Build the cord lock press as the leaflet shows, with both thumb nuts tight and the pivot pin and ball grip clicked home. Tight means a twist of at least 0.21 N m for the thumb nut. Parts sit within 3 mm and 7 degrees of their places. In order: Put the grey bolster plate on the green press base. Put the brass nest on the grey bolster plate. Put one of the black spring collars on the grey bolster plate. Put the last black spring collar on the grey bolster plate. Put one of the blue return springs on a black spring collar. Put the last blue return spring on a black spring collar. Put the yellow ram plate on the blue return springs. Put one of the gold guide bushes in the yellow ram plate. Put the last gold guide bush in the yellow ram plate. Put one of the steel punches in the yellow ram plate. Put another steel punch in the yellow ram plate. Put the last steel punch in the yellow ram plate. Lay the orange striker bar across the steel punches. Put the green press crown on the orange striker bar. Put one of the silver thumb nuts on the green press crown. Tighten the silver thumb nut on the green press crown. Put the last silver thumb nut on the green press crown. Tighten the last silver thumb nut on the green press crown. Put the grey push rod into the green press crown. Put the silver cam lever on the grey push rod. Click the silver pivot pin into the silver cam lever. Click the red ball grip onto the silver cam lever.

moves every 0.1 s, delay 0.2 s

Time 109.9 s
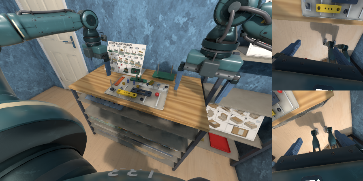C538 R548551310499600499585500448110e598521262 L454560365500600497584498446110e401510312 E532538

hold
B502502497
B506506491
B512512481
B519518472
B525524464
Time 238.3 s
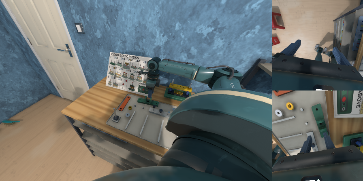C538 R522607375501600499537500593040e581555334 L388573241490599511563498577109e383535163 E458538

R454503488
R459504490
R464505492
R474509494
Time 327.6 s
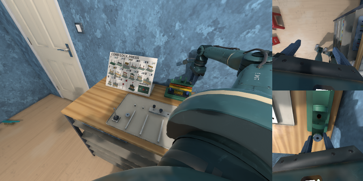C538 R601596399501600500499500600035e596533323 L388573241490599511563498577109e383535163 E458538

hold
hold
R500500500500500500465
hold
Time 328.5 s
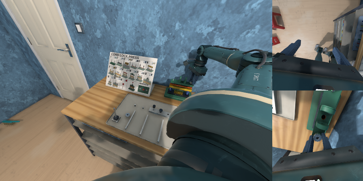C538 R601596399501600499485501599027e596533323 L388573241490599511563498577109e383535163 E458538

R500500501501500500500
R500500501501506500500
R500500501501516500500
R500500501501529500500
R500501501501542500500
R500501501501549500500
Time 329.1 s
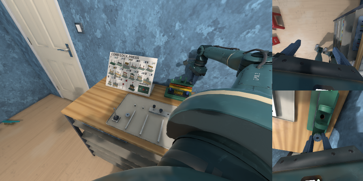C538 R601596399501600500495501600027e596533323 L388573241490599511563498577109e383535163 E458538

R500500501501551500500
R500500501500553500500
R500500501500552500500
R500500501501552500500
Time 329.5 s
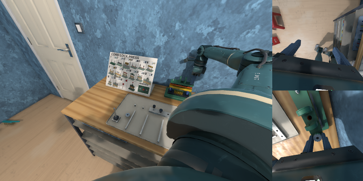C538 R601596397501600499565500576027e596533323 L388573241490599511563498577109e383535163 E458538

R500500501501552500500
R500500501500553500500
R500500501500553500500
R500500501500552500500
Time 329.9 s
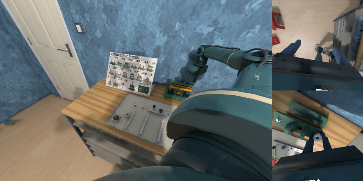C538 R600596395500600499598500519027e596532323 L388573241490599511563498577109e383535163 E458538

R500500501500552500500e499495500
R500500501500552500500
R500500501500553500500
R500500501500553500500
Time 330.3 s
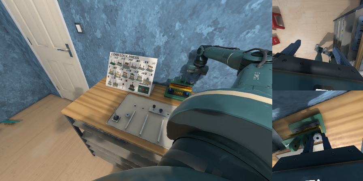C538 R598597394499600499579500438027e596532323 L388573241490599511563498577109e383535163 E458538

R501499501500552500500
R501499501500552500500
R501499501500552500500
R500499501500553500500
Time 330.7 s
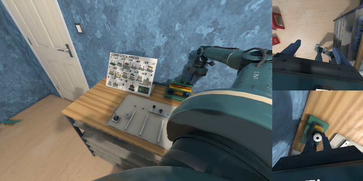C538 R596597396498600500515500401027e596532323 L388573241490599511563498577109e383536163 E458538

R500499500500553500500
R500499500500546500500
R501499500500536500500
R501499500500524500500
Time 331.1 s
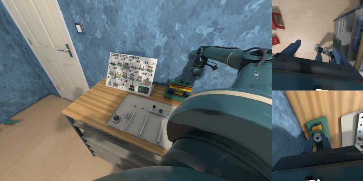C538 R595597398499600501450500414027e596531323 L388573241490599511563498577109e383536163 E458538

R500499500500511500500
hold
hold
hold
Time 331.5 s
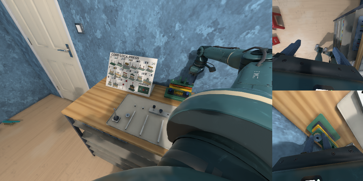C538 R596597399499600501422500438027e596531323 L388573241490599511563498577109e383536163 E458538

hold
hold
R500498500
hold
hold
R500498500500500500515
R500498500500500500508
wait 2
R500501500500494500500
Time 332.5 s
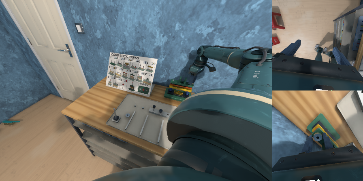C538 R596596399499600502422500438035e596531323 L388573241490599511563498577109e383536163 E458538

R500501500500484500500
R500500500500471500500
R500500499500459500500
R500500499500451500500
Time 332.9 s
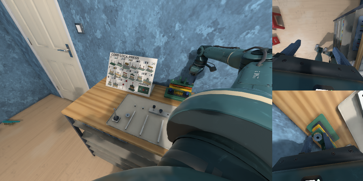C538 R595596399499600501432500426035e596531323 L388573241490599511563498577109e383536163 E458538

R500500500500448500500
R500500500500448499500
R500500501500447499500
R501500500500448500500
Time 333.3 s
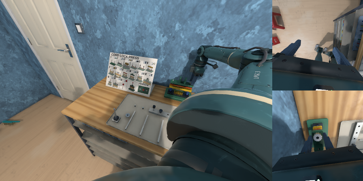C538 R595596397498600501487501401035e596531323 L388573241490599511563498577109e383536163 E458538

R500500500500448500500
R500500500500448500500
R500501500500448500500
R500501500500448500500
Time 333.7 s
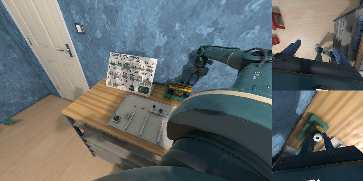C538 R597596395499600500559501419035e596532323 L388573241490599511563498577109e383536163 E458538

R499500500500447500500
R499500500500448499500
R500500500500447499500
R500500500500448500500
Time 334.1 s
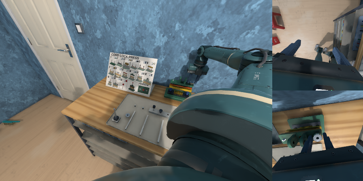C538 R599596395499600499598501482035e596532323 L388573241490599511563498577109e383536163 E458538

R500500500500448500500
R500501500500447500500
R500500500500448500500
R500500500500448500500
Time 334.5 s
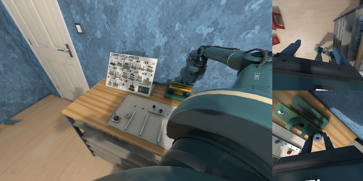C538 R601597396500600499578500563035e596533323 L388573241490599511563498577109e383536163 E458538

R500500500500448499500
R501500500500453499500
R500500500500464500500
R500500500500476500500
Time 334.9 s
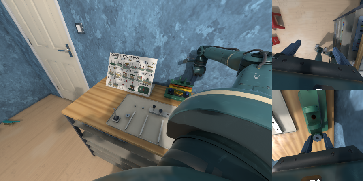C538 R601597398501600500522500598035e596533323 L388573241490599511563498577109e383536163 E458538

R500500500
hold
R500500500500500500500
R500500500500500500465
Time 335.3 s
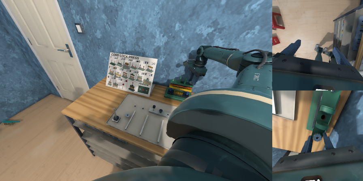C538 R601597399501600500485500599035e596533323 L388573241490599511563498577109e383536163 E458538

hold
hold
hold
hold
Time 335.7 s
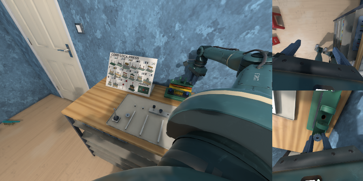C538 R601597399501600500485500599027e596533323 L388573241490599511563498577109e383536163 E458538

hold
R500500501500506500500
R500500501500516500500
R500500501501529500500
R500500500500542500500
R500500500500550500500
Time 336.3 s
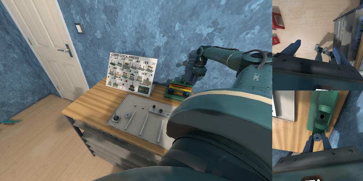C538 R601597399501600500500500600027e596533323 L388573241490599511563498577109e383536163 E458538

R500500501501552500500
R500500501500552500500
R500500501500552500500
R500500501501552500500
